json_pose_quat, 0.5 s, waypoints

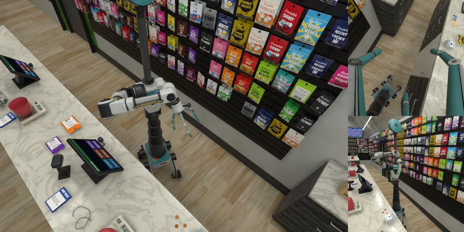R 462 119 361, 43 30 -85, 36 -92 -14, 172, tips 0 -85 199, 74 43 200, -93 54 195. Base. Camera 1164 -254 1470, -58 23 -78, 35 94 1
{"arm": {"position": [0.462, 0.119, 0.361], "rotation": [0.116, -0.949, -0.158, -0.246], "gripper": 0.172, "thumb": [0.000, -0.085, 0.199], "index": [0.074, 0.043, 0.200], "middle": [-0.093, 0.054, 0.195]}, "base": [0.000, 0.000, 0.000]}

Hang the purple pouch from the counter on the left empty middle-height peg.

{"arm": {"position": [0.461, 0.119, 0.362], "rotation": [0.115, -0.949, -0.158, -0.246], "index": [0.073, 0.042, 0.200]}, "base": [-0.130, -0.086, -0.166]}
